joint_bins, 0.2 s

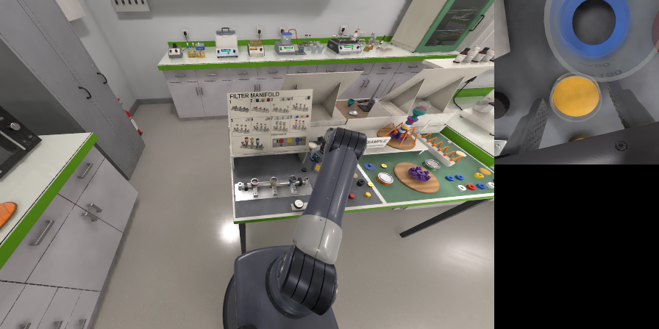R joints 32 73 43 0 64 -51, 594 -334 19, 0 0 -100, 32 -95 0, 67. Torso joints 528. Base. Head -6 49. Camera 19 144 751, 65 -7 -76, -11 -99 0

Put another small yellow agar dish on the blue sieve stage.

128 128 128 128 128 129 115 128 128 128 128 128 128
